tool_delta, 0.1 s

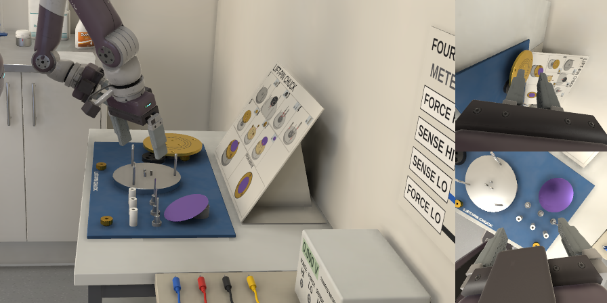R -140 478 1284, 21 95 25, 78 -1 -62, 94. L -246 518 1716, 91 42 -3, 42 -91 -1, 25. Base. Camera 642, 3 35 94, 100 -8 0

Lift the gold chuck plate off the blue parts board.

R500500500500500500500 L465479532497506497501 B500500500
